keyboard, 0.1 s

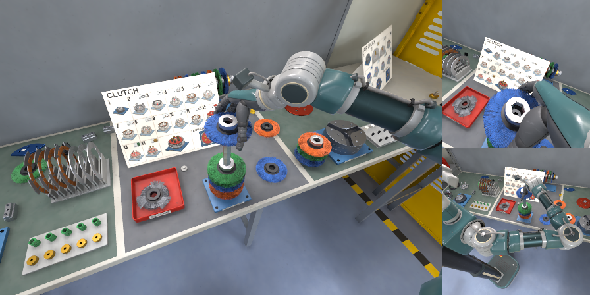R 15 369 387, -35 92 -15, -38 1 93, 96, tips 15 -21 119, 21 114 120, 4 112 122, -13 107 122, -29 105 102. Base. Head -3 49. Camera 689, 0 75 66, 100 0 0

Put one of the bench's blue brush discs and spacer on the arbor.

> a3 f9 w1
